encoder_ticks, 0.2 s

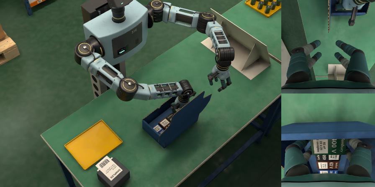R joints 73 -5 -98 60 78 -77 67, 469 76 836, 1 -1 -100, 100 1 1, 77, tips 18 -46 131, 19 47 132, -19 48 131, -19 -46 131. L joints 87 35 -73 74 -97 104 -143, 563 217 1062, 0 0 -100, -100 0 0, 36, tips 19 26 131, 19 -26 131, -19 -26 131, -19 26 131. Torso joints 727. Base. Camera 1189 -815 2500, -47 39 -80, 65 76 -1
2882,1988,934,2726,2933,1175,2813,77,18,-46,131,19,47,132,-19,48,131,-19,-46,131,3041,2450,1218,2887,950,3232,425,36,19,26,131,19,-26,131,-19,-26,131,-19,26,131,727,0,0,2048

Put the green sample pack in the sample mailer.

2867,1992,930,2719,2928,1194,2805,62,18,-27,130,19,15,128,-19,14,128,-19,-13,127,3042,2448,1218,2882,950,3233,423,36,19,27,131,19,-26,131,-19,-26,132,-19,26,131,726,0,0,2048
